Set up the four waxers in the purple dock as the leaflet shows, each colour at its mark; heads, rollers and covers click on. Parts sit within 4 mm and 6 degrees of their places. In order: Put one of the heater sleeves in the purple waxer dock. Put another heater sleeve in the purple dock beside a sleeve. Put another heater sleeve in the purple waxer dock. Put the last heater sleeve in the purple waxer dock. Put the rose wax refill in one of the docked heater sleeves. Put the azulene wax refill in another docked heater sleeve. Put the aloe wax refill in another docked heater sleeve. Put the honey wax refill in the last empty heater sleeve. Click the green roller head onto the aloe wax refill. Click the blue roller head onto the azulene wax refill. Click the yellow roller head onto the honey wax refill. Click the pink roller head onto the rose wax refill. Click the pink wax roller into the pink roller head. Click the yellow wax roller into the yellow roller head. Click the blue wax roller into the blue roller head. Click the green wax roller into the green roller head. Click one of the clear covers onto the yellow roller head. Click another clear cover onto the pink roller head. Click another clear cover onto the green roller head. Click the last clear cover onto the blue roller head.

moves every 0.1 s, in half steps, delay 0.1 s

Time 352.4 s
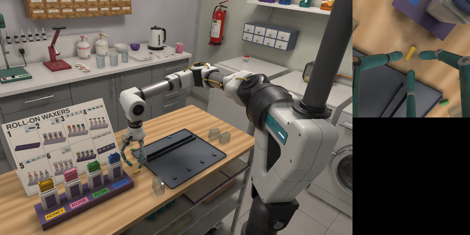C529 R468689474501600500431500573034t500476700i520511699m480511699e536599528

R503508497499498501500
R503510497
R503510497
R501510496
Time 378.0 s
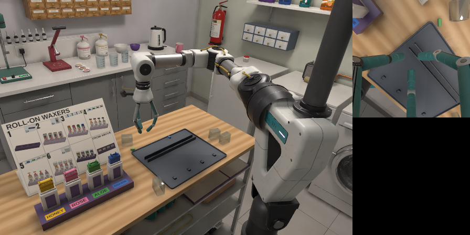C529 R474655494499600500548501588027t500480699i517510699m483510700e554581535

R552514574500540500500
R553516575500540500500
R551516575500540500500
R552516577500542500500
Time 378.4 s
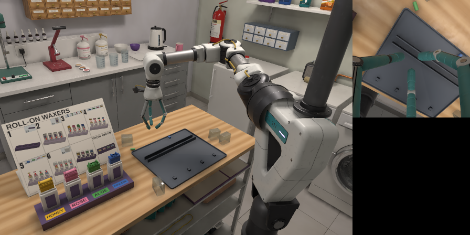C529 R483658508499600500569501573027t500480699i517510699m483510700e567572537

R552516577500542500500
R553520575500540500500
R551532578500538500500e542480495
R549546580500538500500e534490495
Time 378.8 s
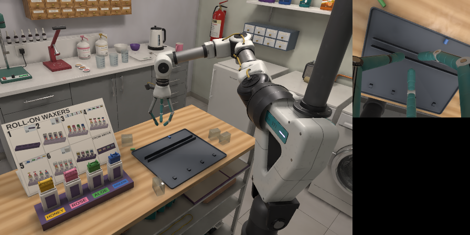C529 R492662523500600499585501553027t500480699i517510699m483510700e578565536

R548560581500538500500
R545566578503536500500
R536568565503530500500
R528568547501522501500
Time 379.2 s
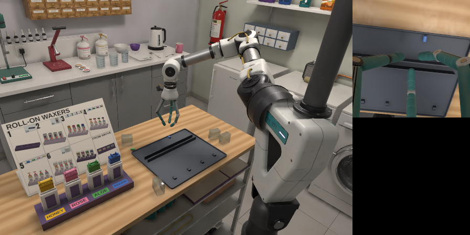C529 R500672538500600499595500531027t500480699i517510699m483510700e583563535

R517564526500514500500
R511556512
R503540503
R501526499
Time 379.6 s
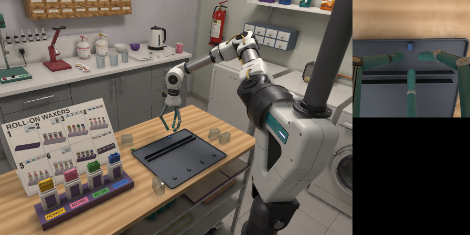C529 R504684545500600499598500521027t500480699i517510699m483510700e581564536

R503514497
R503506497
hold
hold
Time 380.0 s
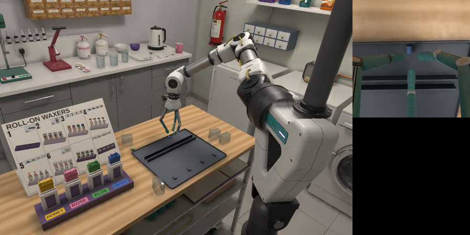C529 R504688545500600500598500521027t500480699i517510699m483510700e580566536

hold
hold
hold
R498498496
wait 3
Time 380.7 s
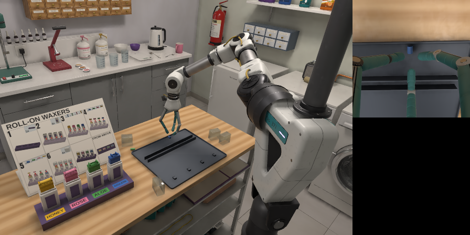C529 R504688545500600500598500521027t500480699i517510699m483510700e579566536

Rt500501500i499500500m501499500
R501500499m500499500
R500506497
R498510496
R498510496
R497510497
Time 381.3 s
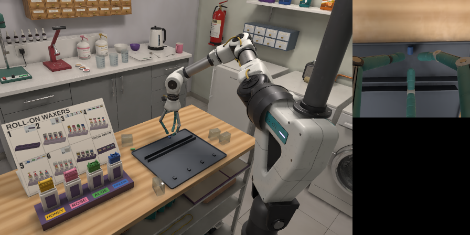C529 R503690545500600500598500521026t500481699i517510699m483509700e579566536

R497510497501500501500
R499510499
R500510497
R503508497
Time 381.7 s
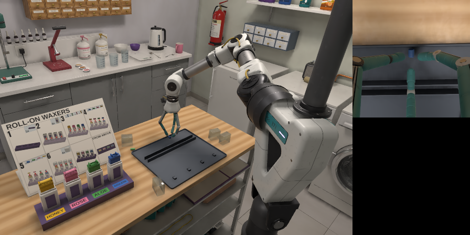C529 R503692545500600500598500521026t500481699i517510699m483509700e577567537

R503508497
R501508499
R500510497
R500510497
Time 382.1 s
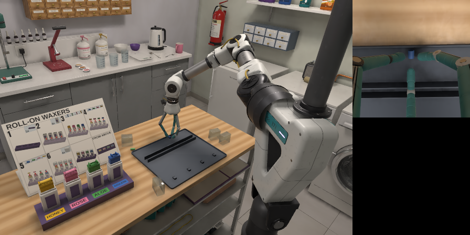C529 R503694545500600500598500521026t500481699i517510699m483509700e576568537

R503510497
R503506497
R503504497
R500502497
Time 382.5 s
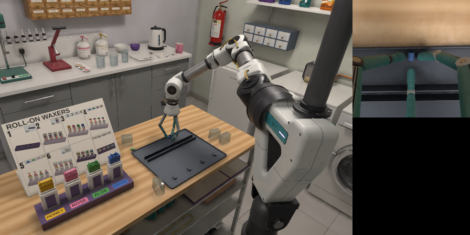C529 R503696545500600500598500521026t500481699i517510699m483509700e575569537

R501502499
R500502497
hold
R501502496
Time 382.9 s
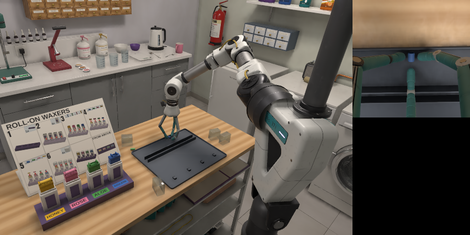C529 R503697545500600500598500521026t500481699i517510699m483509700e575569537

hold
hold
Rm500501500
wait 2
Rt500505500i496497500m504498500
R501496499
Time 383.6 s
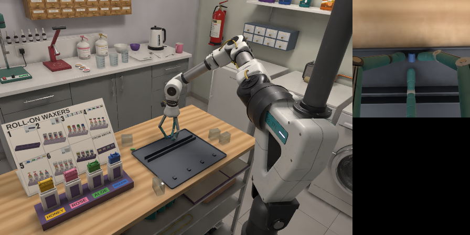C529 R503698544500600500598500521026t500481699i517510699m483509699e575569537

Rt500505500
Rt500504500i496498500m504498500
Rt500503499i496498499m504498499
Rt500502500i499499500m501500500
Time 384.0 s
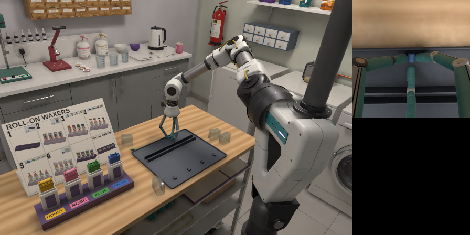C529 R503698545500600500598500521015t500487699i512507699m488507699e575569537

Rt500502499i498498499m502499499
Rt500506498i493495497m506496498
Rt500508497i490493496m509495497
hold
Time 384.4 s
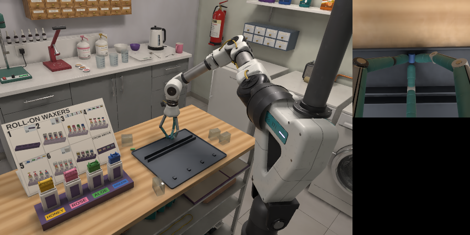C529 R503698545499600500598500521010t500489699i511507699m492505698e575569537

Ri491492496
Rt500505498i493493497m502499499
Rt500504499i495494498m501500500
Ri495493498
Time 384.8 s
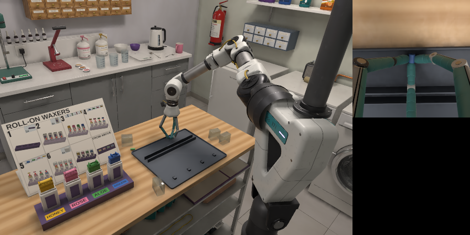C529 R503698545499600500598500521006t500489698i510507699m495503697e575569537

hold
Ri495493498
hold
R503496497
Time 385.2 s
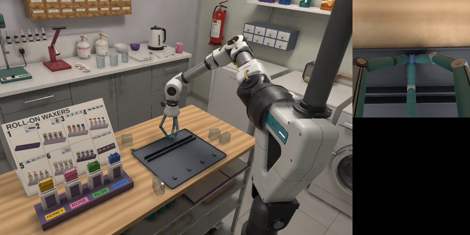C529 R503698545499600500598500521007t500489699i510507699m494503698e575569537

R503494497
hold
R500492497
R500492497
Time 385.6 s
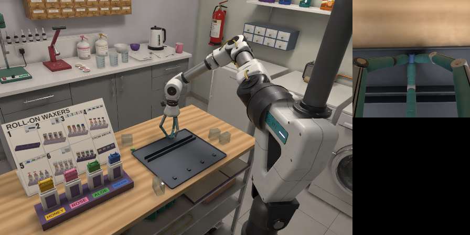C529 R503697544499600500598500521007t500489699i510507699m494503698e575569537

R500490497
R503488497
R503486497
R501486499
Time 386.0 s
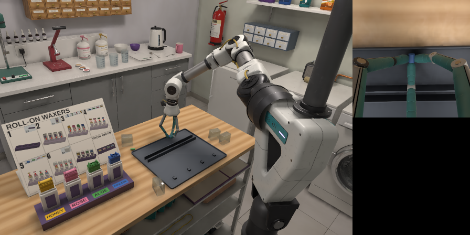C529 R503696544499600500598500521007t500489699i510507699m494503698e575569537

R501486499
R501488499
R501490499
Ri495492497
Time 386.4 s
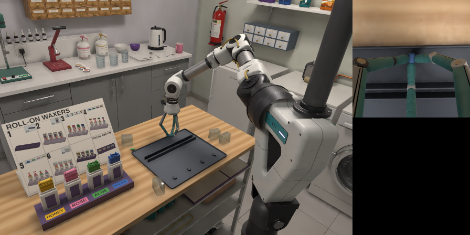C529 R503694545500600500598500521007t500489699i510507699m494503698e576568537

hold
hold
R500480494i494493497m502499499e507506501
R500462492t500505499
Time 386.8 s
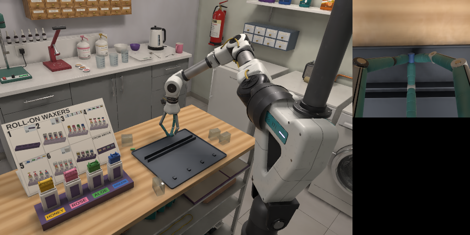C529 R503694545500600500598500521007t500489699i511506699m495503698e576568537

R496436486i493493497m502498499
R495422482500498500500
R489420474500492500500
R483428465499486499500
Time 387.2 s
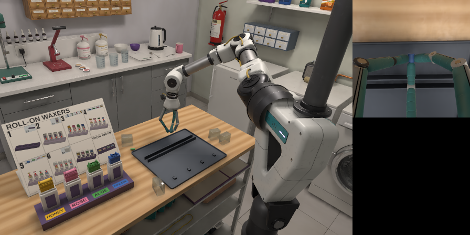C529 R502684543499600500598501521007t500489699i511506699m495503697e580565536

R476442454499476499500t500504499i494493497m500500499
R470454446499468499500i495494497
R464464438500462500500m499500500
R461468435500460500500t500506498i493494497m502499500
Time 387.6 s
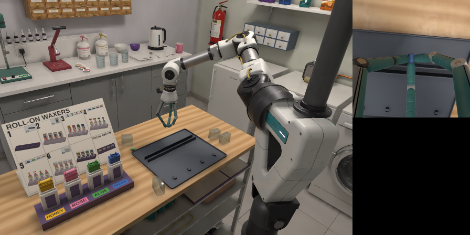C529 R498673536499600500594501534007t500488699i510506699m494503697e581564536

R463468434500460500500t500507498i493493497m503499500
R464468435500460500500i492493497m503499499
R465468434500460500500i493492497m502499499
R464468435500458500500t500505498i494493497m501499499
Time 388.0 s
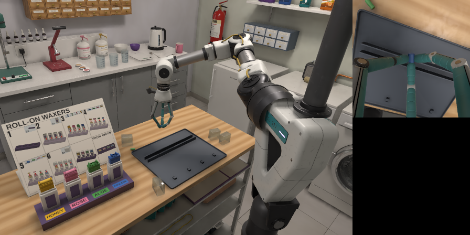C529 R491668524500600500583500556006t500489699i510506699m495503697e576567537

R463468434500458500500t500503499i496494498m498501501
R463468434500460500500i496495498
R465468434500460500500t500505498i495494497m500499500
R465468434499460499500i493494497m502499499
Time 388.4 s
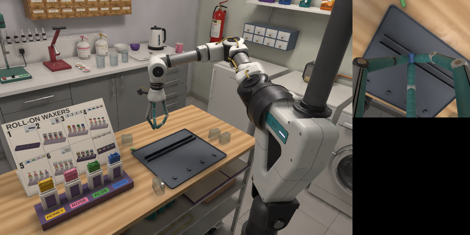C529 R484663513499600500566500576008t500489699i510506699m494504698e569571537

R467468435500458500500t500506498i493493497m503499499
R466468437500460500500
R465468434500460500500m502499499
R464468432500460500500
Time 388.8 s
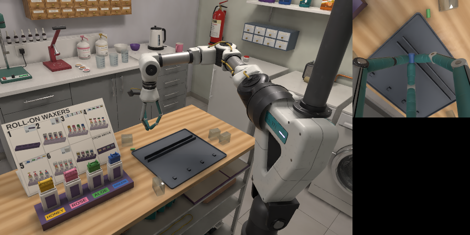C529 R477657501500600500544500590007t500489699i510506699m495503697e560577537

R462474428500460500500
R462478425500462500500i493492497
R462484420500466500500e427532477
R462488417500466500500
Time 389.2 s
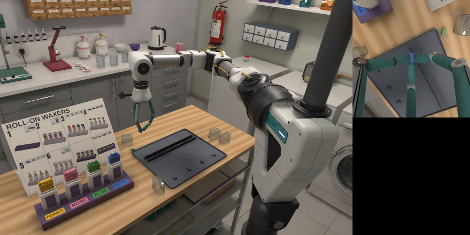C529 R470653489500600499521500598006t500489699i510506699m495503697e547584534

R462490414500468500500
R462494414500468500500
R459496414500470500500
R458500419501472501500
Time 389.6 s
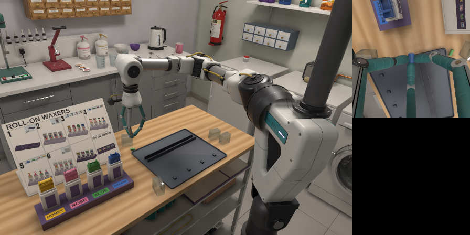C529 R463651474501600499500501600006t500489699i510506699m495503697e533590528

R458506427500480503500
R461514438500486503500t500506498i492492496m502498499
R466518454
R471516463500496500500
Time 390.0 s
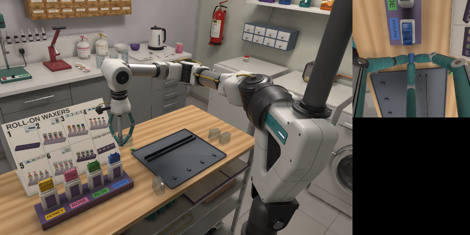C529 R455653461500600500486500599006t500489699i510506699m495503697e520595520

R480512474
R489508482
R495504490
hold
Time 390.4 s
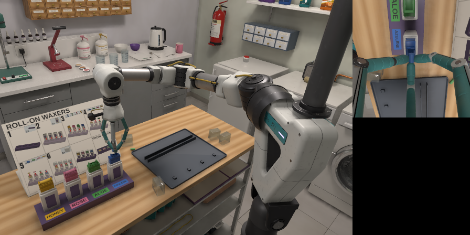C529 R450656455501600500484500599006t500489699i510506699m495502697e515597515

R500498497
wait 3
R504498498
R504500498
R506500497500498500500
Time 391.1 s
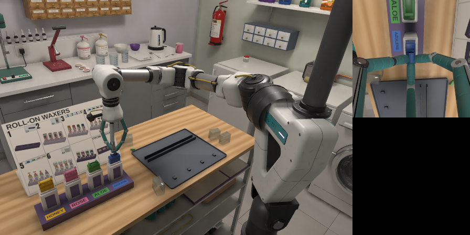C529 R450656455500600500484500599006t500489699i510506699m495502697e514597515

R506500497
R504500498500498500500
R504500498500498500500
hold
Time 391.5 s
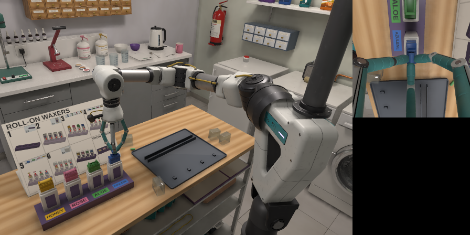C529 R450657455500600500483500599006t500489699i510506699m495502697e514597515

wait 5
R501498499
R501500499
Rt500507498i493491496
R503500497
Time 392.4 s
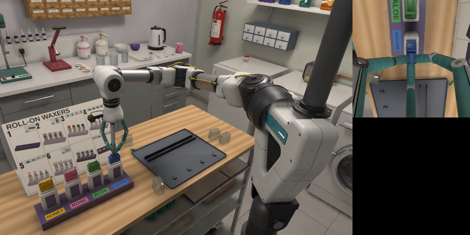C529 R450657455500600499482501598006t500489699i510506699m495502697e515598515

R503500497
R504500498
R504502498
hold
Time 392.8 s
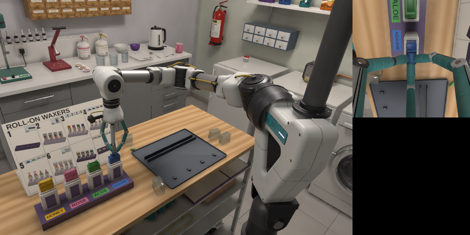C529 R450658455500600500482501598006t500489699i510506699m495502697e515598515

R501500499
R501500499
hold
R503502497
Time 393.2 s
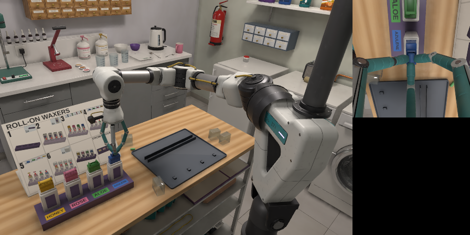C529 R450658455500600500482501598006t500489699i510506699m495502697e515598515

hold
R503502497
hold
R501502499
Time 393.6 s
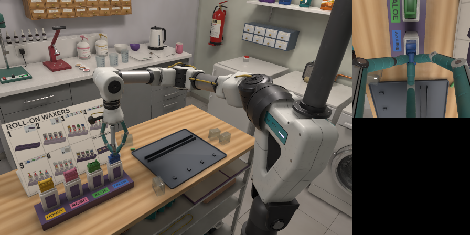C529 R450659455500600499482501598006t500489699i510506699m495502697e515598515

R501498499
hold
hold
hold
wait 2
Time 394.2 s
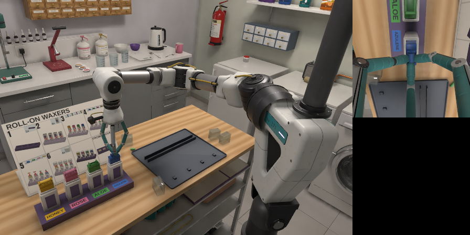C529 R450659455500600499482501598006t500489699i510506699m495502697e515598515

Rt500504499i495495498
Rt500501500i500499500m501500500
Rt500499500i501500500m499501500
Rt500499500i501500500
hold
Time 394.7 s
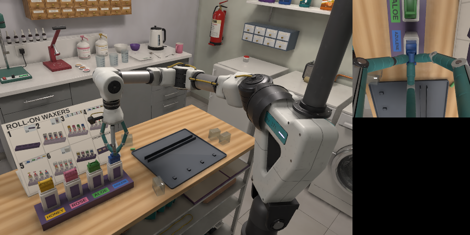C529 R450659455500600499482501598008t500488699i511506699m495502697e515598515

R504496498
Rm498501500
hold
Rt500500499i500500499m499500500
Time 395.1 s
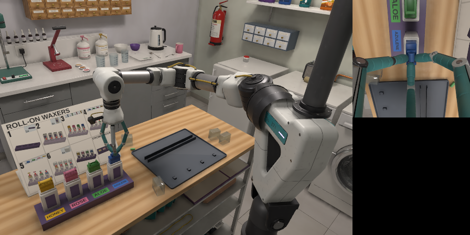C529 R450659455500600500482501598009t500487699i512507699m494503697e515598515

hold
hold
R501498499
R501500499t500498501i501500501m496503503
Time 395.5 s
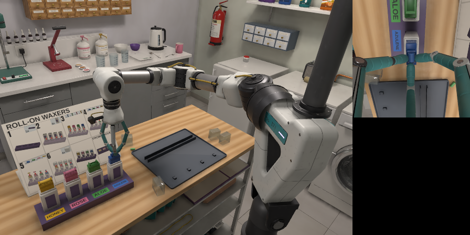C529 R450659455500600499482501598010t500487698i512507698m493503697e515598515

Rt500503500i495497499m501500501
Rt500503499
R503498497t500500499i499500500m500501500
Rt500495501i505503501m494504501
